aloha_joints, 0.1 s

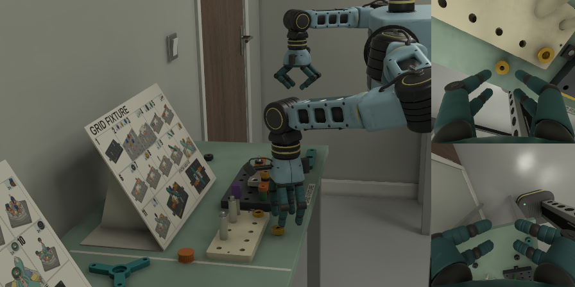R joints 94 92 -91 129 92 -92 -128, 349 -347 150, 0 0 -100, -97 25 0, 30, tips 19 -23 109, 19 23 109, -19 23 109, -19 -22 109. L joints 98 108 -118 138 -107 78 -33, 278 368 43, 0 0 -100, 41 -91 0, 37, tips 19 27 131, 19 -27 131, -19 -26 131, -19 27 131. Torso joints 728. Base. Camera 89 1582 596, 26 -92 -30, -97 -25 -5
[1.712, 1.881, -2.065, 2.409, -1.872, 1.367, -0.582, 0.33, 0.019, 0.027, 0.131, 0.019, -0.027, 0.131, -0.019, -0.026, 0.131, -0.019, 0.027, 0.131, 1.635, 1.600, -1.581, 2.258, 1.605, -1.610, -2.227, 0.27, 0.019, -0.023, 0.109, 0.019, 0.023, 0.109, -0.019, 0.023, 0.109, -0.019, -0.022, 0.109, 0.728, 0.000, 0.000, 0.000]

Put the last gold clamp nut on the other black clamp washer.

[1.697, 1.877, -2.087, 2.394, -1.896, 1.329, -0.586, 0.33, 0.019, 0.027, 0.131, 0.019, -0.026, 0.131, -0.019, -0.027, 0.131, -0.019, 0.027, 0.131, 1.635, 1.600, -1.581, 2.258, 1.605, -1.610, -2.227, 0.27, 0.019, -0.023, 0.109, 0.019, 0.024, 0.109, -0.019, 0.023, 0.108, -0.019, -0.022, 0.109, 0.728, 0.000, 0.000, 0.000]
